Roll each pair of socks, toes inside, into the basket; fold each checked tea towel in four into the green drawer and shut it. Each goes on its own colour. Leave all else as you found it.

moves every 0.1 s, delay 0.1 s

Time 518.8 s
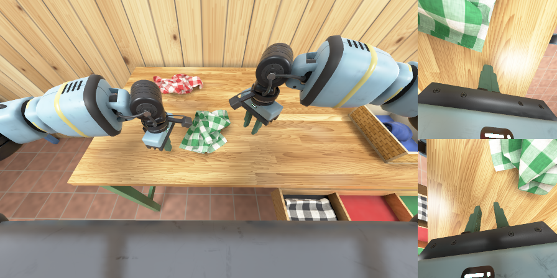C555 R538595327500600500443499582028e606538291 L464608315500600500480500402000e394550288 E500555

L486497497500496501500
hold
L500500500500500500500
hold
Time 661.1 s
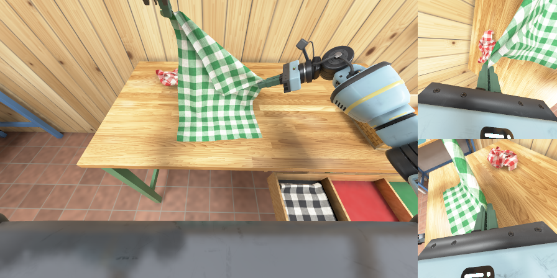C555 R550580370418550528532500595002e614564281 L476527369499579561499561421002e417508292 E500555

hold
R500505504499503498500 L500514508
R499510508499506497500 L501528516501500500500
R499513510499508496500 L501537521
R499513509498508496500 L501536522502500499500
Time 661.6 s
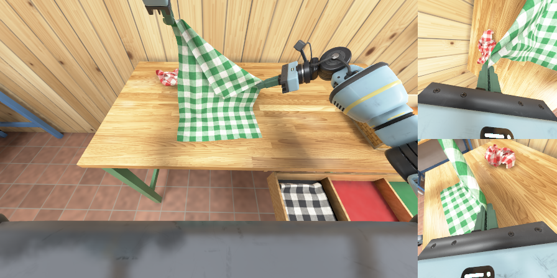C555 R550582371420552531536500593002e614564281 L476533373499579562499562421002e418512294 E500555

R499511509498508496500 L500535521
R499511509499508496500 L499535520502501500500
R499512508499507497500 L499534518
R500512507498507497500 L500536515501500499500
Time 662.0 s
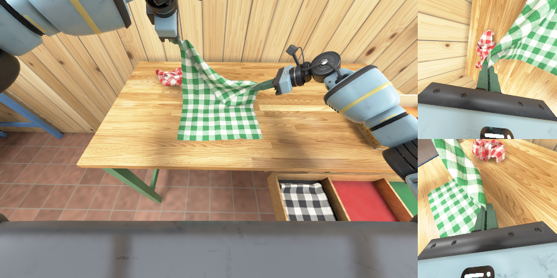C555 R549588375428558538547500588002e613564282 L476548382500577563499563423002e419520297 E500555

R500512507498507496500 L501537514501500499500
R499511507498507497500 L501539513501500500500
R499512507498506497500 L501537513502500500500
R500513508498506497500 L500536512
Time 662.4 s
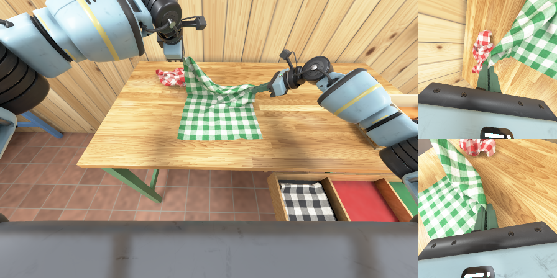C555 R549593378435562543555500583002e612564283 L476565388500577564500564423002e421529299 E500555

R500513508498506497500 L500537511501500500500
R499513507498506497500 L500539512
R500513506498506497500 L501539512501500500500
R500512506498506497500 L501537512502500500500
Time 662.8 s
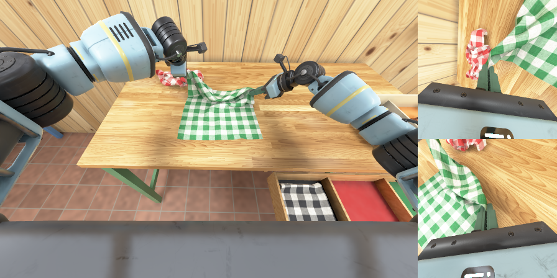C555 R549598382442566547562500578002e609564284 L476581394500576565500565424002e425538300 E500555

R500510506498506497500 L501533510
R499508505498506498514 L500526507501500500514
R500506503499504499508 L501517505501500500508
R500504502499501499514 L501511503500500500515
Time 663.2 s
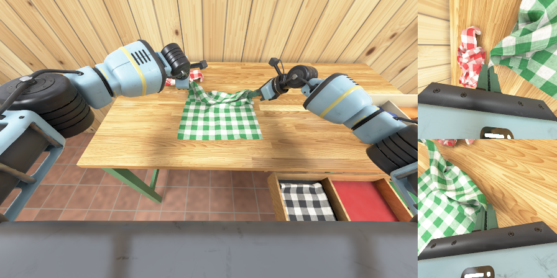C555 R548603384448570549569500572005e607564286 L477595398500575567499567425004e429546301 E500555

L501505501
hold
hold
hold
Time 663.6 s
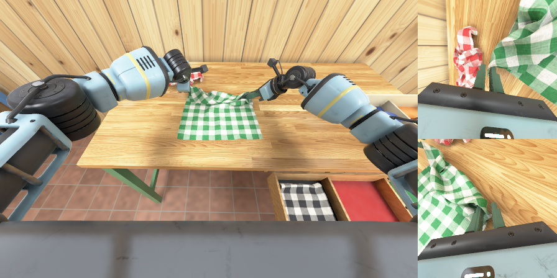C555 R548604385449571549570500572019e606564286 L477598399500575567499567425010e431548301 E500555

hold
R501500499500500500509 L500499500500500500509
R502498497 L500496497
R505494494500500499500 L499493492499500500500
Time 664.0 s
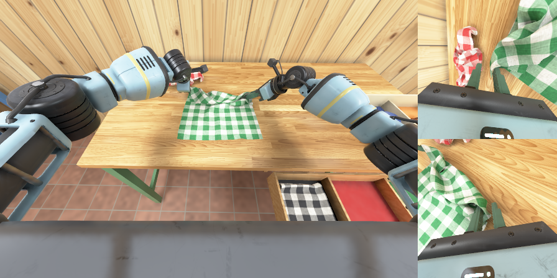C555 R549604384449571549570500572028e606564286 L477598399500575567499567425028e431548301 E500555

R509486489497500497500 L498488485496500500500
R512480484494500494500 L497483478492500500500
R512477481493500493500 L496479473490500500500
R512479481493499493500 L495479472490500500500
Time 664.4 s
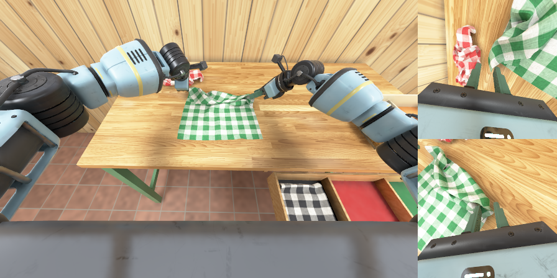C555 R552598380453575546570500572028e611560285 L476593392500578562500562422028e425544300 E500555

R509484481495496492500 L496483472490500500500
R505489482497492490500 L497490473491500500500e488487497
R501494482498489489500 L498497474491500500500
R498497482498487490500 L499501475492500501500
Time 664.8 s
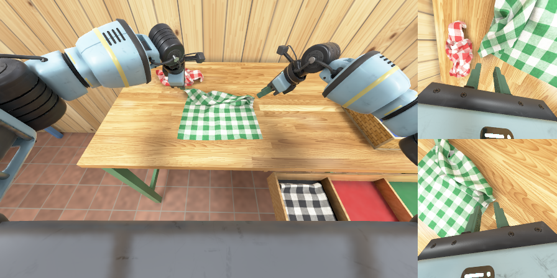C555 R556592372461584538565496576028e615554284 L475587380501586551500551414028e419538299 E500555

R497502481498487490500 L500505475492500501500
R498502482499487490500 L500504475492500500500
R497502482499486489500 L500504475492500500500
R497501482499487489500 L500505475492500500500
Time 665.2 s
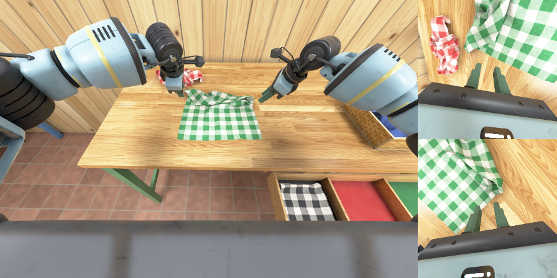C555 R555592364467590530548489587028e615551284 L474588370500592540499540408028e415537298 E500555

R497501482499487490500 L499505475492500500500
R498503482499487490500 L499504475492500500500
R497503483499487489500 L500503475492501500500
R496502483499487489500 L500503475492500500500
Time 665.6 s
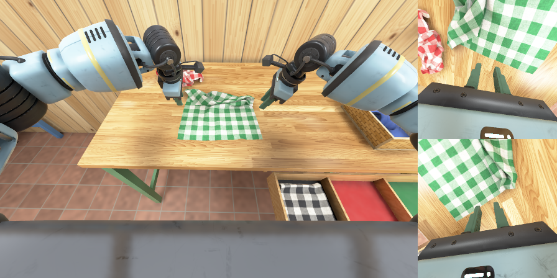C555 R554592356477595523528484595028e615549284 L474590359500596530499530404028e412537297 E500555

R496502483499487490500 L500504475492500500500
R497503482498487490500 L500505475493500500500
R497507480497488490500 L501508474493500500500
R497511479496491492500 L502512473492500500500
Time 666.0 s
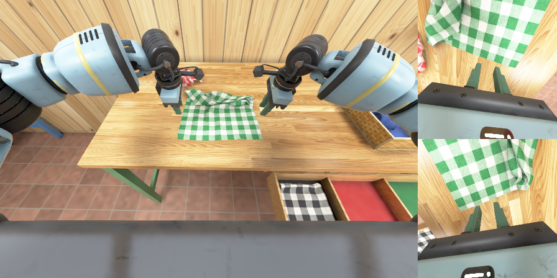C555 R553594348488598518506483598028e614548285 L474591348500598519499519402028e409538296 E500555

R498517478494495494500 L502519472491500500500
R498521477492498496500e498504501 L502525471492500500500
R497523477491500496500e497505502 L501529470492500500500e495512498
R495522478491501497500 L501529471492500500500
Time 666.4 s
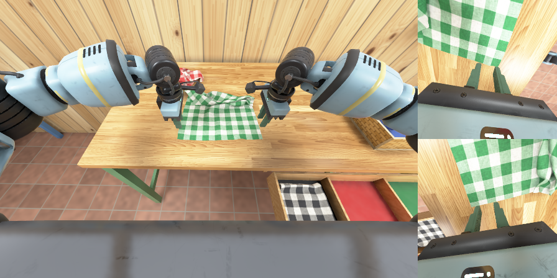C555 R551600339497600509495491599028e613549286 L475599335500600507499507400028e407542295 E500555

R497514487494500498500 L500517482495500500500
R499505496 L500506494
hold
R500500500
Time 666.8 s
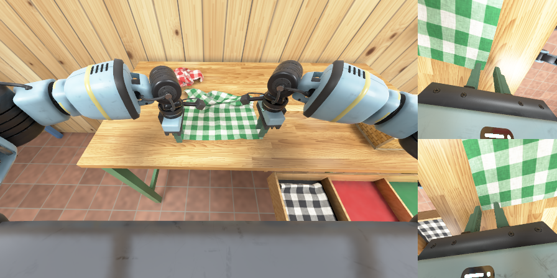C555 R550606333500600500495500600028e612550286 L475606327500600500499500400028e405545294 E500555

R500500500 L501500501500501500500
R500504499500501500500 L501502504500503500500
R501508497500502500500 L501505507500505500500
R501511497500502500500 L501508507500505500500
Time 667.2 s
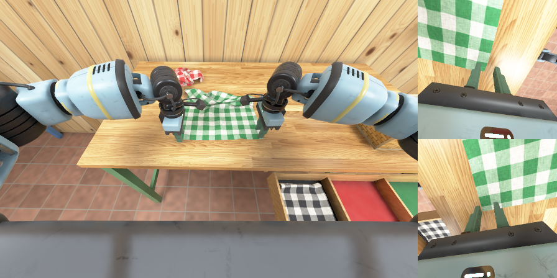C555 R550607332500600500496500600028e612551286 L475607328500600500496500400028e406546295 E500555

R501511498 L501509506500503500500
R500507498
L500502501500501500500
hold
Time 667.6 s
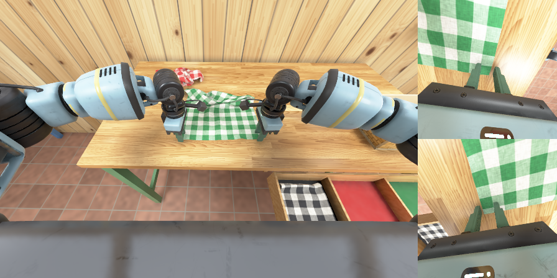C555 R551611331500600500497500600028e612553285 L476610330500600500492500400028e407547295 E500555

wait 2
R501501501 L499501500
R501503502 L498503500
R501504501 L498504500
R500503500 L499503500
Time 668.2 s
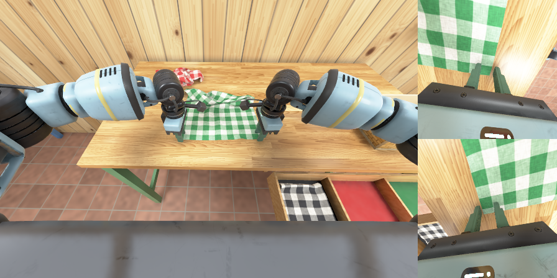C555 R551611332500600500497500600028e612553285 L475611331500600500491500400028e407548295 E500555

R500504500 L500503500
L500504500
hold
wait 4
R500503500499500500497 L500503500499500500497
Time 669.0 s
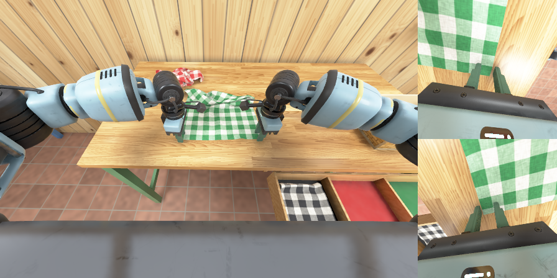C555 R551611332500600501497499600028e613553286 L475611331500600500491500400028e407548295 E500555

hold
hold
R500504500
R500504500500500500497 L499504499500500500497
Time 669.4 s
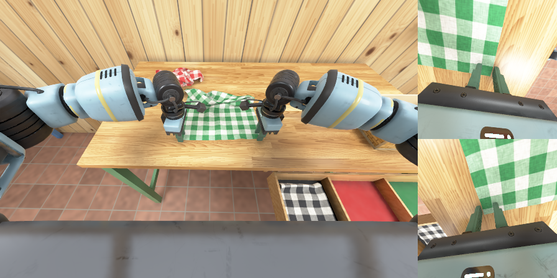C555 R551611332500600501498499600025e612553286 L475611331500600500491500400025e407548295 E500555

hold
R500503499499500500497 L500503499499500501497
hold
R500504499499500500496 L500504500499500500496
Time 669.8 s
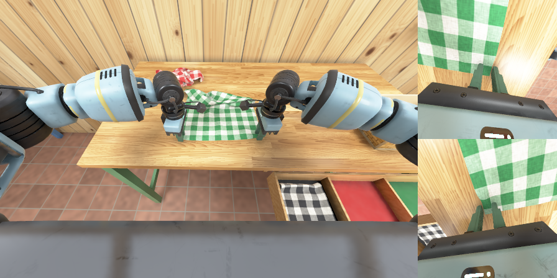C555 R551611332500600501498499600020e613553286 L475611331500600500491500400020e407548295 E500555

hold
R500504500499500500496 L499504500499500500497
hold
R501504500499500500496 L499503500500500500496
